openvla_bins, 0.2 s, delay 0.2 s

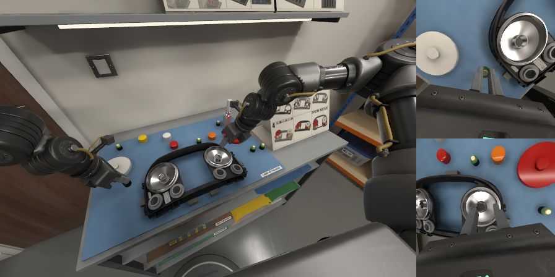R 75 17 564, -34 52 78, 78 -31 54, 34. L -292 139 481, 21 49 85, 81 40 -43, 12. Base. Head -14 43. Camera 519, 0 -73 -68

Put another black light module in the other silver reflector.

165 127 147 131 145 132 78 156 122 132 133 135 121 0 128 128 128 128 128
